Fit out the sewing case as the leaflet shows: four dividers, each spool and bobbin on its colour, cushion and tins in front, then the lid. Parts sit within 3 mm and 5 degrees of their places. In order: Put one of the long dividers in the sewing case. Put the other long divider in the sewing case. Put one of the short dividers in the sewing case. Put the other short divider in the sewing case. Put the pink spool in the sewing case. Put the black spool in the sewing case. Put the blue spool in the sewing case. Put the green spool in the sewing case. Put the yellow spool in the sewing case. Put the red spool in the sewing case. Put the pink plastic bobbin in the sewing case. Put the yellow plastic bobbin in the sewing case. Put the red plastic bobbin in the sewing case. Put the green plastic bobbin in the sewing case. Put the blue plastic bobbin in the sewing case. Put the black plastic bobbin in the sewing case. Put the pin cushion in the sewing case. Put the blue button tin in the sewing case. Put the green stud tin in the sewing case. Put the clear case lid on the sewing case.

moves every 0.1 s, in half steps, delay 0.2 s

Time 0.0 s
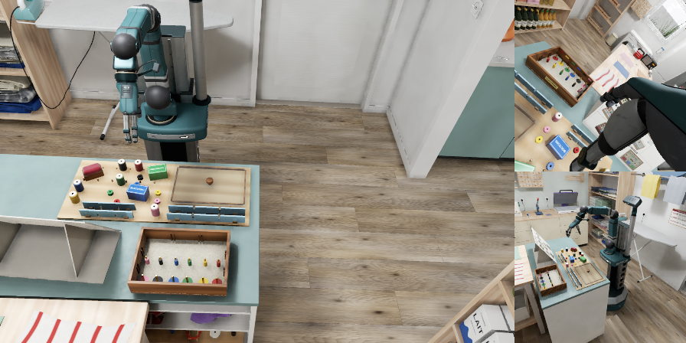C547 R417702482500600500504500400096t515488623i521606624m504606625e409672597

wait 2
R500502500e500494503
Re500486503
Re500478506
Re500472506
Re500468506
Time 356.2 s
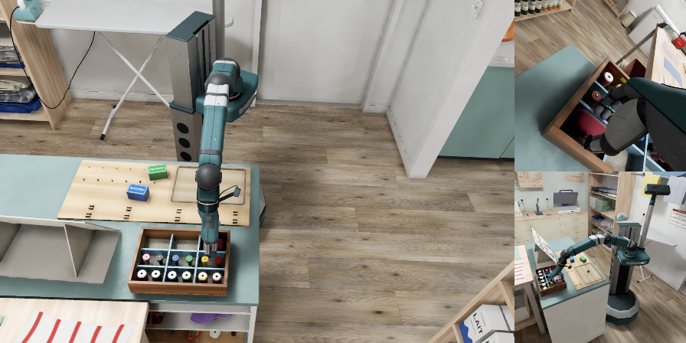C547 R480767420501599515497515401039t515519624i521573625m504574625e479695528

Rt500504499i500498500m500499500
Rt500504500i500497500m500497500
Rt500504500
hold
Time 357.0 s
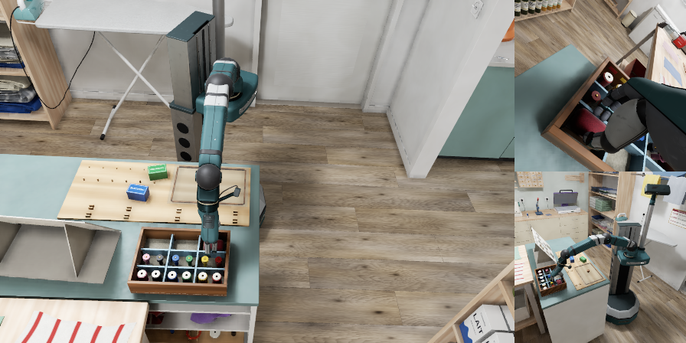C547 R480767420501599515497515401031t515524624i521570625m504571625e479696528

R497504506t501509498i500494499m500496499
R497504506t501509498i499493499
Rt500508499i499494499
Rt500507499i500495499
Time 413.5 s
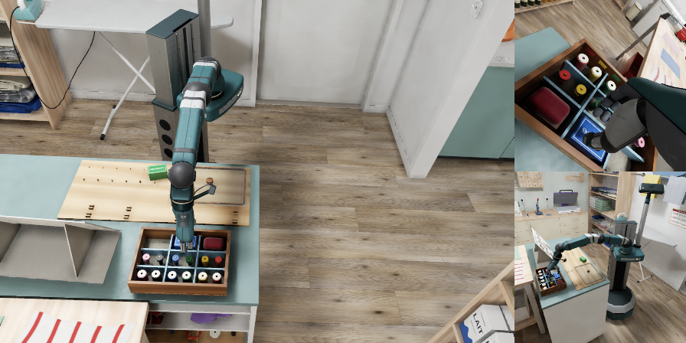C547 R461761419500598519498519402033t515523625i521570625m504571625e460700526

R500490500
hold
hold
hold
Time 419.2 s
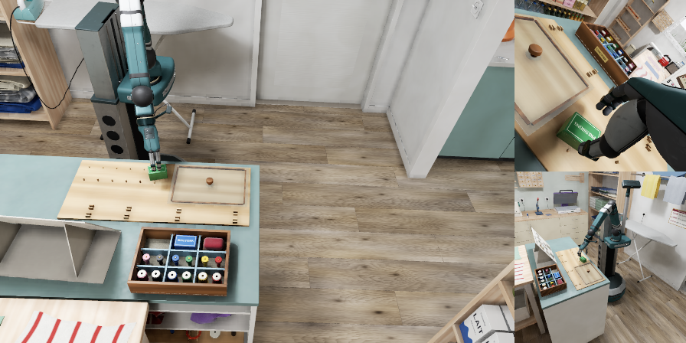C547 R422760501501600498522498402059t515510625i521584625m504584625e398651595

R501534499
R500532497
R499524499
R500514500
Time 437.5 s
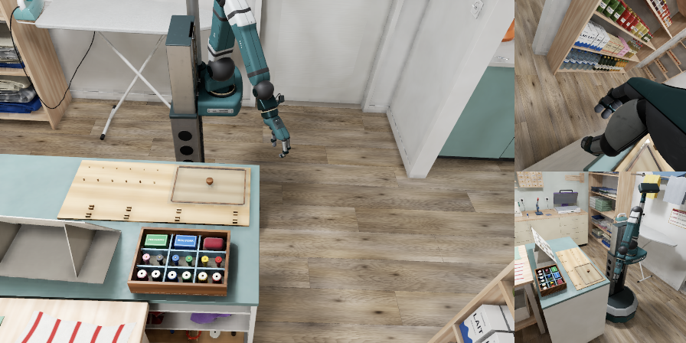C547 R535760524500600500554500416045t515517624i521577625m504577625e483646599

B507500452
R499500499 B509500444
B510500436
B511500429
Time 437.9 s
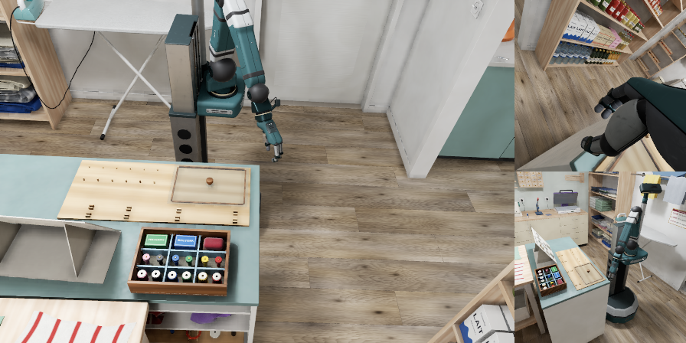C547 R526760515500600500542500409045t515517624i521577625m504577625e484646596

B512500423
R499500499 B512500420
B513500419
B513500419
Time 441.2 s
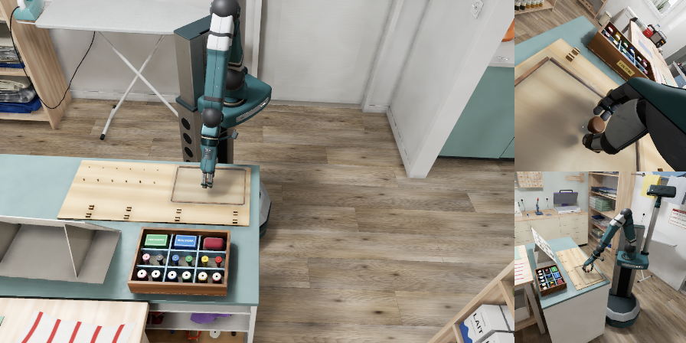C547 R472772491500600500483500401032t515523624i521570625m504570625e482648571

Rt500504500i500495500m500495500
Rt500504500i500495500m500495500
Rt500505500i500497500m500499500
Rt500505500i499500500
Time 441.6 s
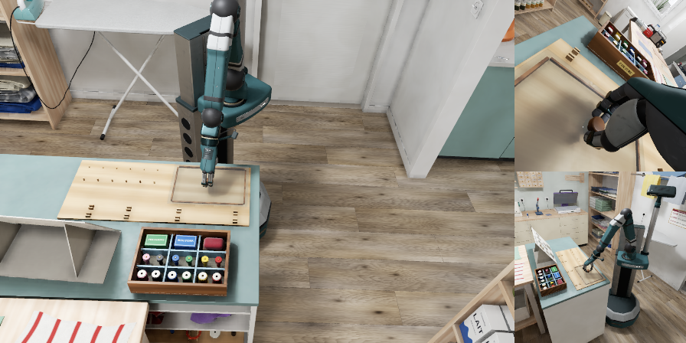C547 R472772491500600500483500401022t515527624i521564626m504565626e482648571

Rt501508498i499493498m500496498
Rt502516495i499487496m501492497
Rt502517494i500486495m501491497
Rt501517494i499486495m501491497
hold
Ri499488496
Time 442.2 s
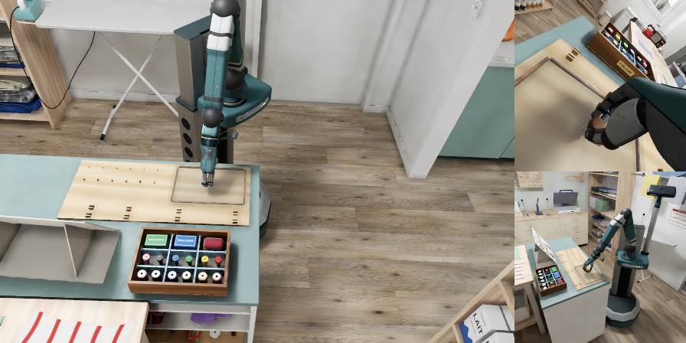C547 R472772491500600500483500401017t515530624i521562625m504563625e482648571

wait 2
R500492500
R501484501
R501470499t501519494i499487496
R500462494t502522492i499486495m500491496
R497458480t502524491i499484494m500490496
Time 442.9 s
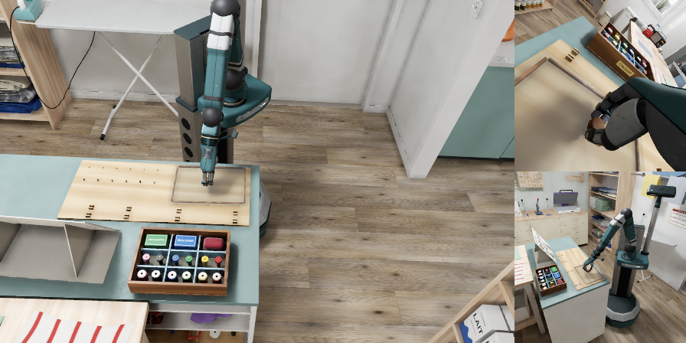C547 R472770491500600500483500401017t515530624i521561625m504563626e483648574

R495460466t502525491m500489496
R492460452
R490458439
R489456429
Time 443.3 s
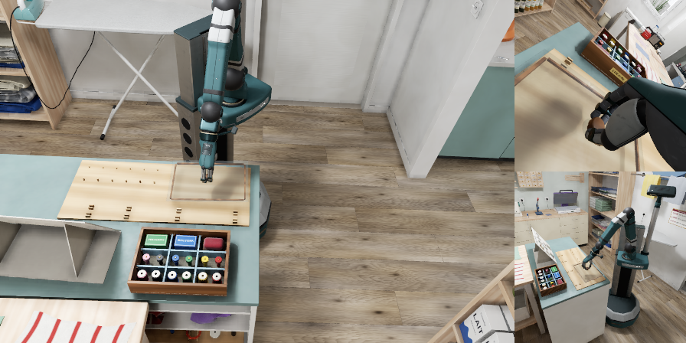C547 R471762486500600500483500401016t515530624i522560625m504562626e483647576

R486458424
R485466419
R485478416
R486490415
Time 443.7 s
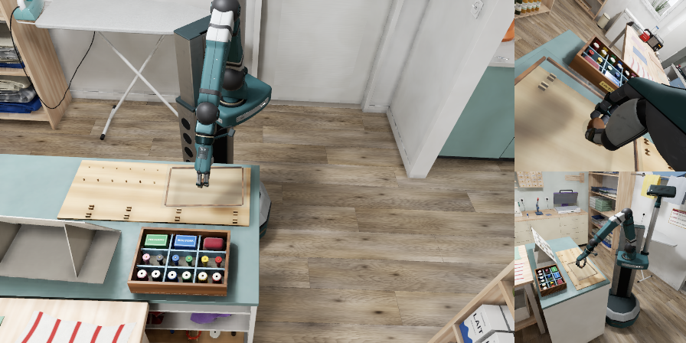C547 R469754471500600500483500401016t515530624i522560625m503562626e482649569

R488496416497500500500
R486498418
R485496419
R482496419
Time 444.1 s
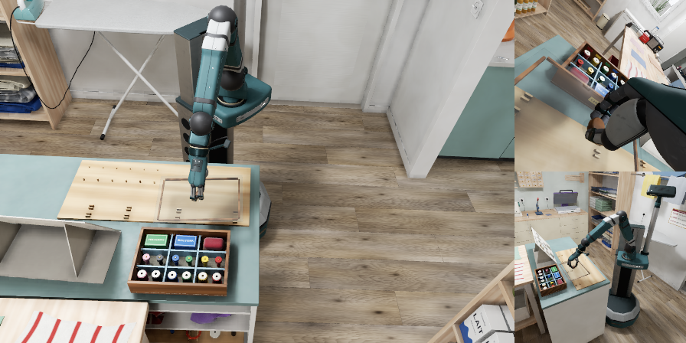C547 R466752454500600500483500401016t515530624i522560625m503562626e480655556

R479496419
R479496416
R482498414
R485500416
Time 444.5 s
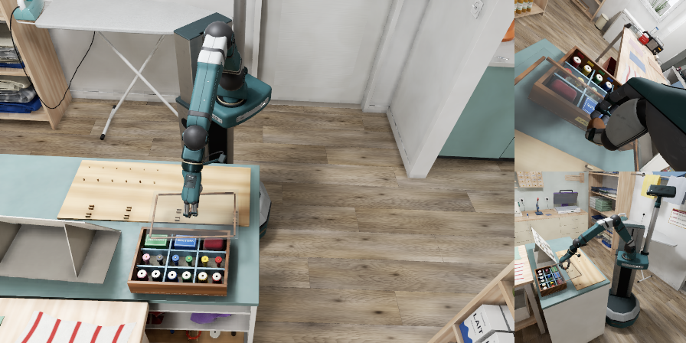C547 R463752436500600500483500402016t515530624i522560625m503562626e477664543

R488502422
R488504433
R489506443
R489506452
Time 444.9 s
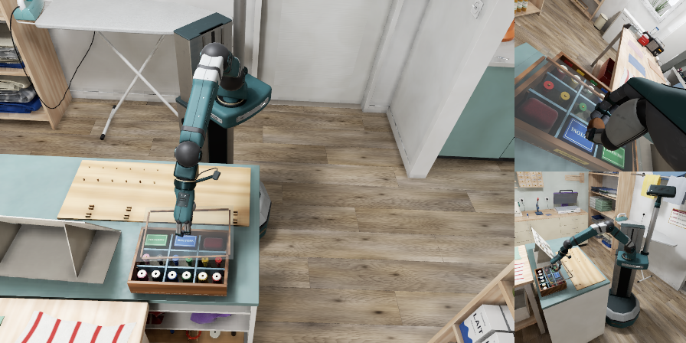C547 R460752419500600500483500401015t515530624i522560625m503562626e475676531

R490508459
R493508470
R494506480
R499500490
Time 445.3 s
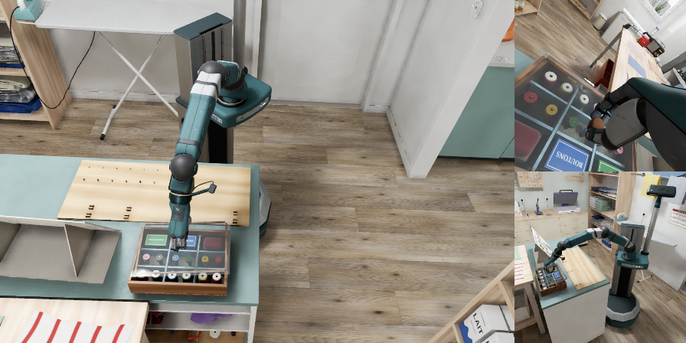C547 R458754410500600500483500402015t515531624i522560625m503562626e474686524

hold
R500496500
hold
hold
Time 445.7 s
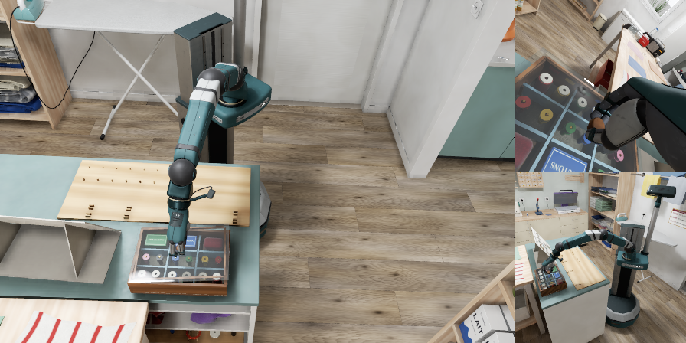C547 R457755408500600500483500402015t515531624i522560625m503562626e474688523

hold
R499498499499502499500t504525491m501489495
R497498497500504497500
R497496497500506497500
R499496499499506496500
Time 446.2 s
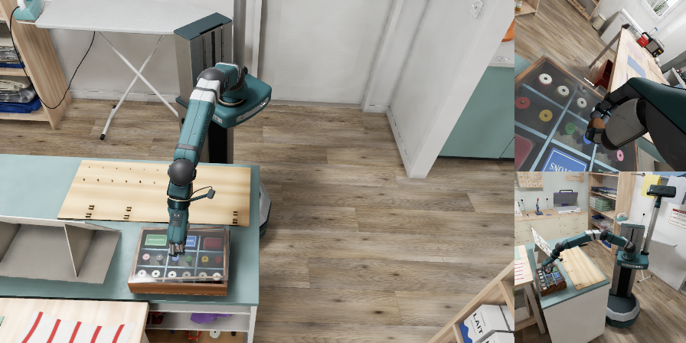C547 R457755407501600499481500402015t515531624i522560625m503562626e474688523

R500496500499506496500
R499496499
hold
hold
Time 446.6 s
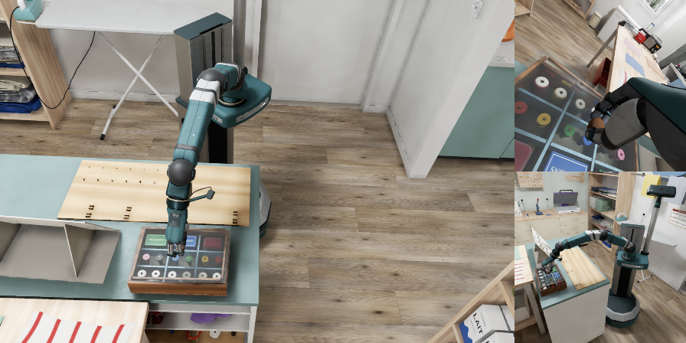C547 R457754407503600499478499403015t516531624i522560625m503562626e473689523

hold
R501498501
R501500501
R501502501
R503502503
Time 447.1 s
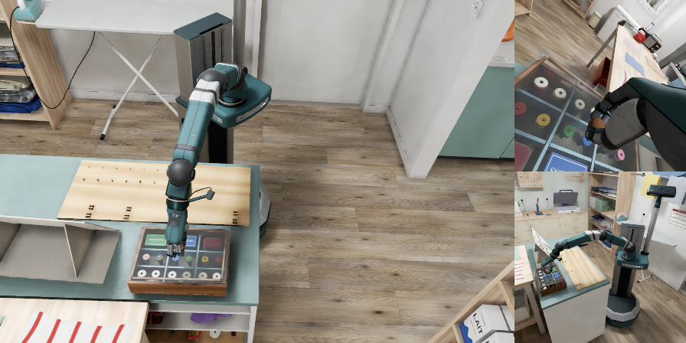C547 R457755407503600499478499403015t516531624i522560625m503562626e473689523

R503502503499498501500
hold
hold
R500498500
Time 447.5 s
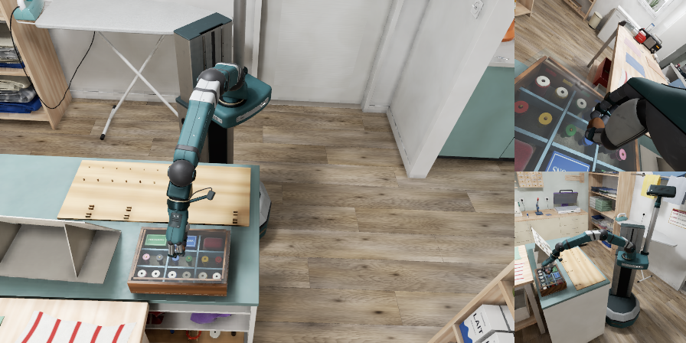C547 R457756407503600498479499402015t516531624i522560625m503562626e474688523

hold
hold
R501500501
R500502500
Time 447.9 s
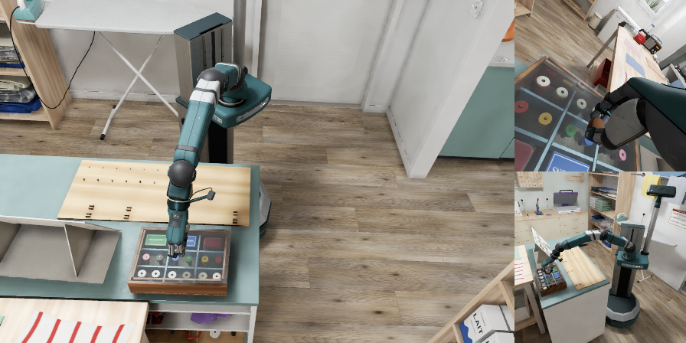C547 R457756407503600498479499402015t516531624i522560625m503562626e474688523

R500502500
R499502501t502525490i498485494m502488494
hold
R499500501
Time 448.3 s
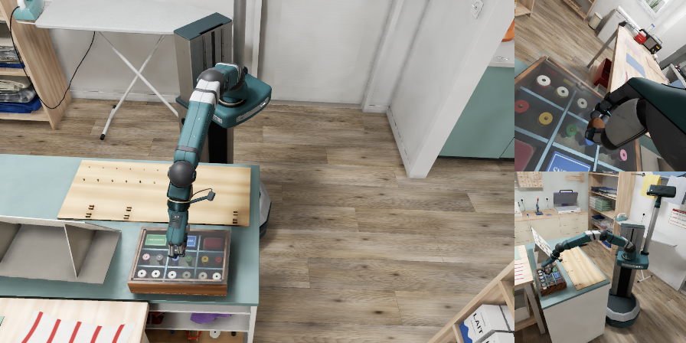C547 R457757407503600498479499402015t516531624i522560625m504562626e474689523

R499500501
hold
hold
hold
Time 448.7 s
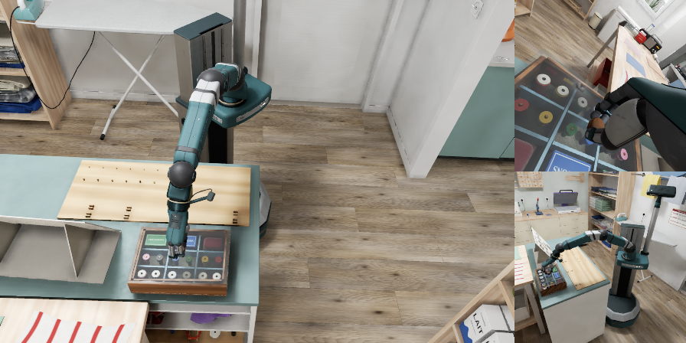C547 R457757407503600498479499402016t515531624i522560625m505562626e473688523

R501500501
R501502501
R500504500
R500504500
R500504500
R501502501
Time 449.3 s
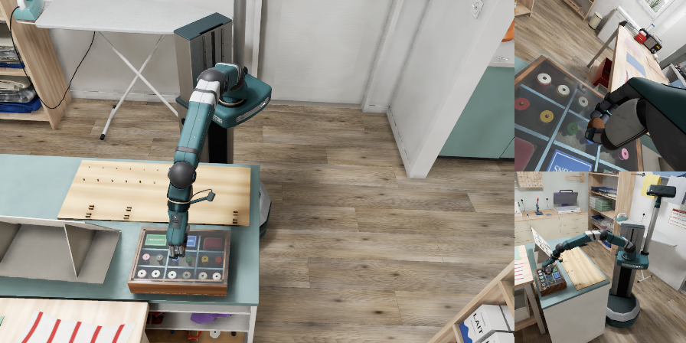C547 R457758407503600498479499402016t516531624i522560625m505562626e473689523

R501502501
R501502499
R501504499
R500504500
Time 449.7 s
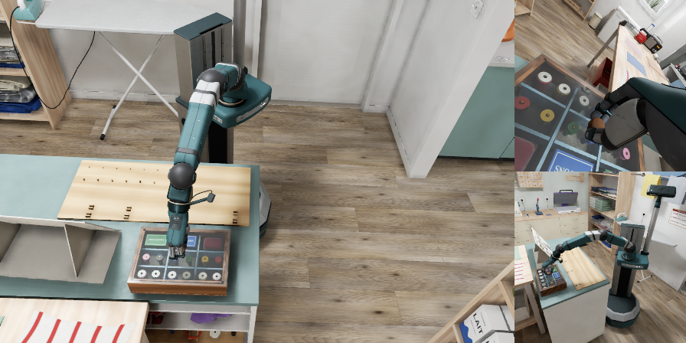C547 R457759407503600498479499402016t516530624i522560625m505562625e473689522

R501504501
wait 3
R501506501
R501508501
R501510501
hold
hold
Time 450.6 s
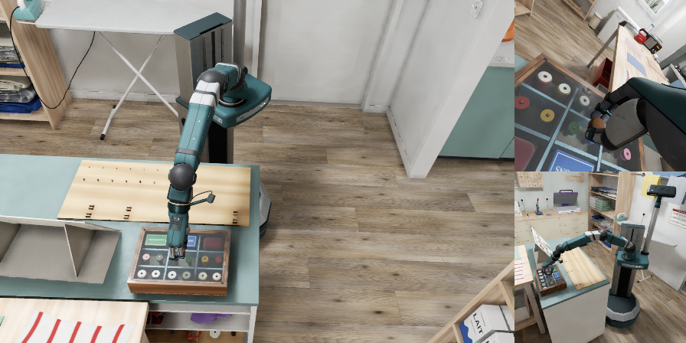C547 R457759407503600498479498402015t516530624i522560625m505562625e473689522

R500508500
R500504500
R501502501
Rt502519494i498489496m500491497
R501502501t501507498i499496499m500497499
Rt500499500i500501500m500501500
Rt500497500i501503500m500503500
Rt500495500i501505500m501505500
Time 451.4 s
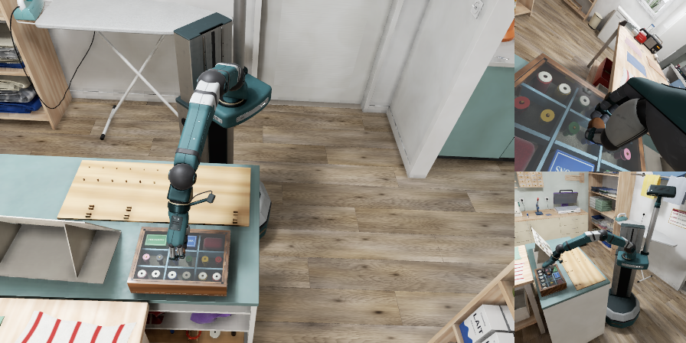C547 R457759407503600498479498402017t515530624i522561625m504563626e474689522

Rt500483500i500519500m500513500
Rt500486500i499519499m500516499
Ri499512500m499510500
Rt500498500i499503500
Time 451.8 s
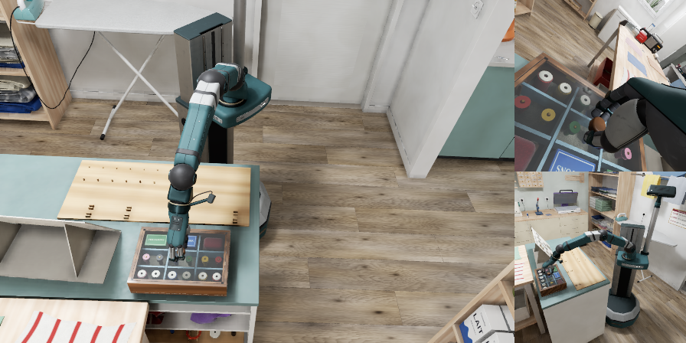C547 R457760407503600498479499402038t515519624i522573626m505573626e474689522

hold
hold
hold
R500492500
R500484497
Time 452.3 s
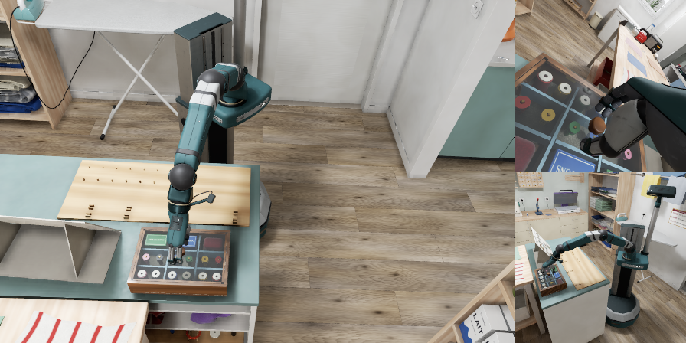C547 R457759407503600498479499402050t515514624i521580625m504580626e474689522

R500472500
R500466503501498501500
R500460511
R500462517503496503500
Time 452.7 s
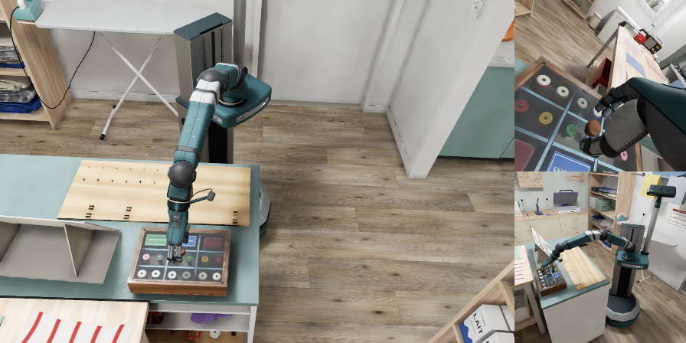C547 R457754407502600498479499402050t515514624i521580625m504580626e474688523

R500466523
R501474521503496503500
R501480516
R501488510
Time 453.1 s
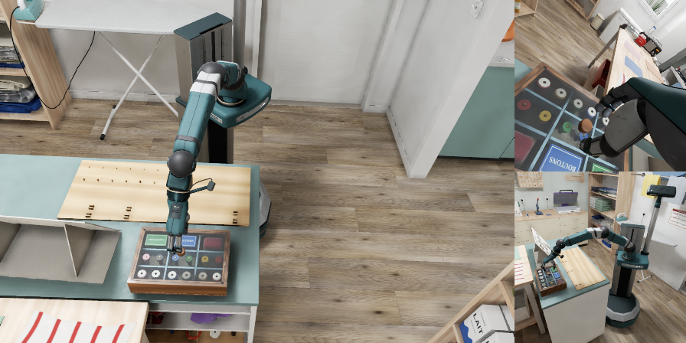C547 R457748411501600500481500402050t515514624i521580625m504580626e474682527

hold
hold
hold
R500496508t500499500i500501500m500501500
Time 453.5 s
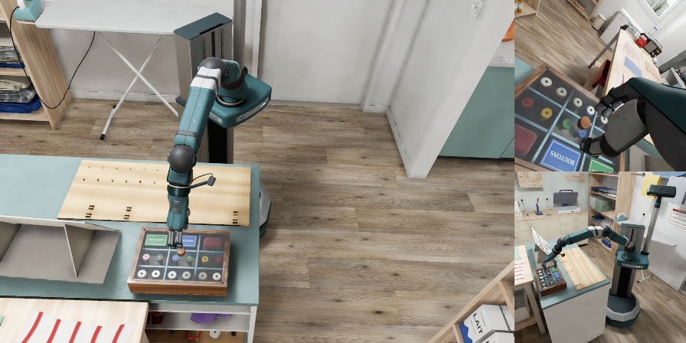C547 R457746412500600500482500402050t515514624i521580625m504580626e474681528

R503494520t500495500i500504500m500504500
R505490537
R508488551t500495500i500505500m500505500
R512482569t500494500i500506500m500506500
R515478586
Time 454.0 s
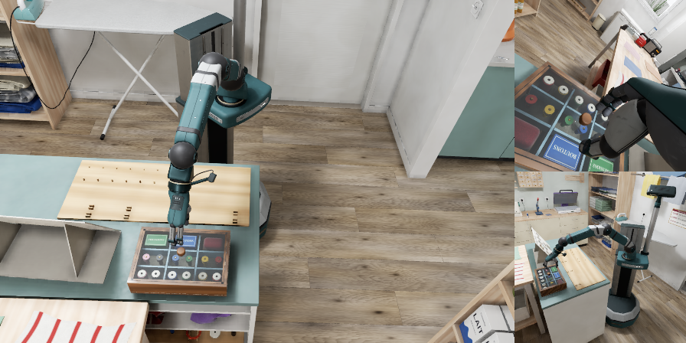C547 R458745418500600500482500402058t515510624i521583625m504583626e475673533

R516474596t500491500i500508500m500509500
R516472599t500495500i500504500m500505500
R515474598t500490500i500510500m500510500
R515476595t500495500i500505500m500505500
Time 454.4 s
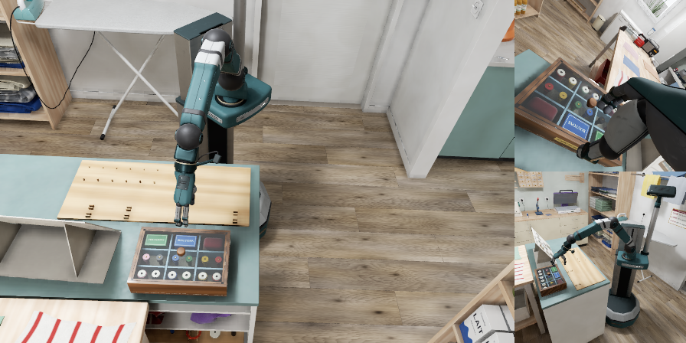C547 R461740435500600499482499402073t515503624i521591626m504591626e478659550

R515480584t500491500i500509500m500509500
R511484571i500505500
R508490557t500493499i500506499m500507500
R507492544t500495499i500504499m500505500
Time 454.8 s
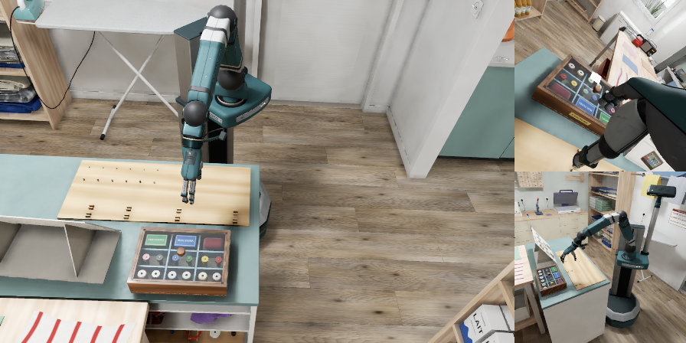C547 R464736454500600499482499402092t515494624i521601625m504600626e481650566

R507494530
R504496518
R500498508500500500500
hold
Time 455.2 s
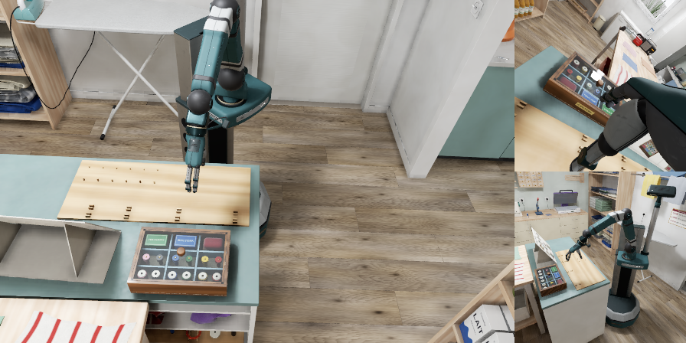C547 R466734462500600500482500402096t515488623i522605625m504606626e482648572

hold
hold
hold
hold
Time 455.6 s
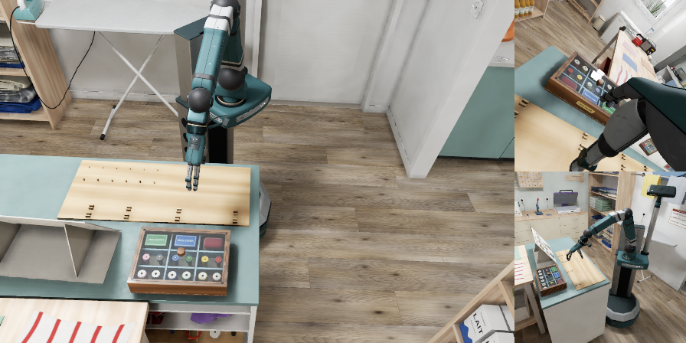C547 R465734463500600500482500402096t515487623i522605624m504606626e482648573

hold
hold
hold
hold
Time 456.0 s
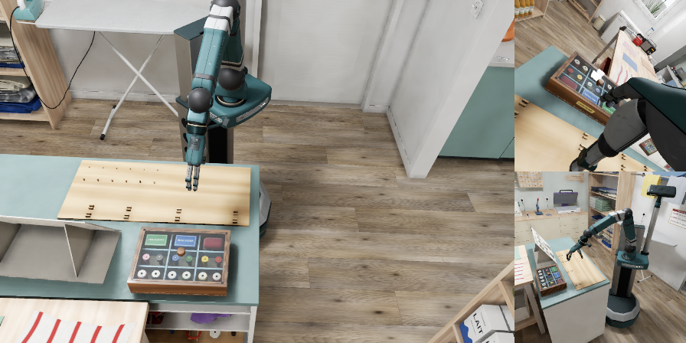C547 R465734463500600500482500402096t515487623i522605624m504606626e482648573

hold
hold
hold
hold
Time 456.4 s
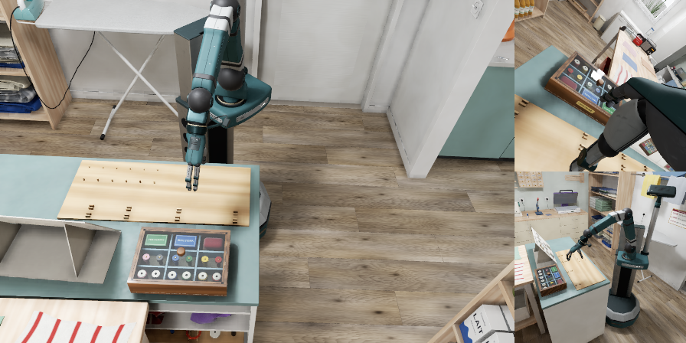C547 R465734463500600500482500402096t515487623i522605624m504606626e482648573

done
